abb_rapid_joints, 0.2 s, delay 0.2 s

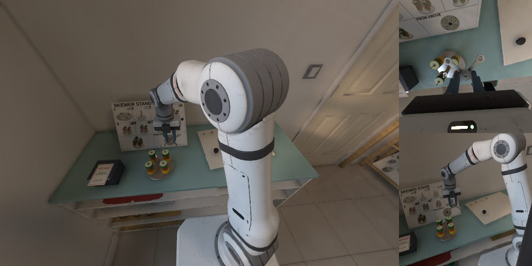R joints -31 15 106 0 59 34, 470 242 205, 0 0 -100, -5 -100 0, 27. Torso joints 455. Base. Camera 6 143 671, 72 -6 -69, -9 -100 0
MoveAbsJ [-30.8,14.6,105.8,-0.4,59.5,33.7], vmax, fine, tool0;
g_MoveTo 26.9;
Set_torso [455.0];
Set_base [0.0,0.0,0.0];

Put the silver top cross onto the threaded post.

MoveAbsJ [-39.7,18.8,103.8,0.0,57.3,42.3], vmax, fine, tool0;
g_MoveTo 0.0;
Set_base [-0.1,0.1,0.0];
